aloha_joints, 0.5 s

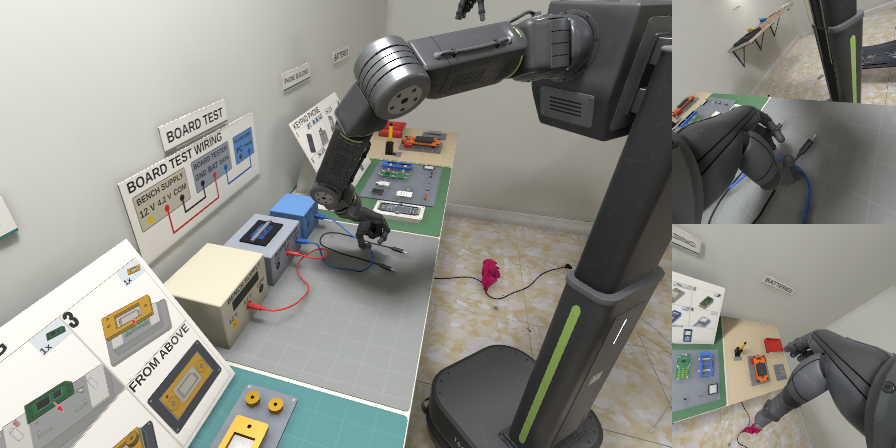R joints 122 33 -97 95 85 -80 63, 560 -97 518, 0 0 -100, 100 0 0, 81, tips 13 -10 103, 18 89 104, 3 89 105, -11 90 102, -24 88 86. L joints 71 91 -127 91 -41 53 63, 208 448 64, -21 -2 -98, -12 99 1, 10, tips 15 -23 91, 15 -56 91, 5 -36 62, -8 -34 56, -18 -33 50. Torso joints 882. Base. Camera -430 884 596, 76 -39 -52, -47 -89 -1
[1.242, 1.592, -2.218, 1.583, -0.709, 0.930, 1.102, 0.13, 0.015, -0.023, 0.091, 0.015, -0.056, 0.091, 0.005, -0.036, 0.062, -0.008, -0.034, 0.056, -0.018, -0.033, 0.050, 2.130, 0.572, -1.699, 1.652, 1.483, -1.404, 1.093, 1.00, 0.013, -0.010, 0.103, 0.018, 0.089, 0.104, 0.003, 0.089, 0.105, -0.011, 0.090, 0.102, -0.024, 0.088, 0.086, 0.882, 0.000, 0.000, 0.000]

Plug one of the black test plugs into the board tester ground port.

[1.181, 1.628, -2.275, 1.643, -0.459, 0.703, 1.102, 0.13, 0.015, -0.023, 0.090, 0.015, -0.056, 0.091, 0.005, -0.036, 0.063, -0.008, -0.034, 0.056, -0.017, -0.033, 0.050, 2.130, 0.571, -1.699, 1.651, 1.483, -1.404, 1.093, 1.00, 0.013, -0.010, 0.103, 0.018, 0.089, 0.104, 0.003, 0.089, 0.105, -0.011, 0.090, 0.102, -0.024, 0.088, 0.086, 0.882, 0.000, 0.000, 0.000]
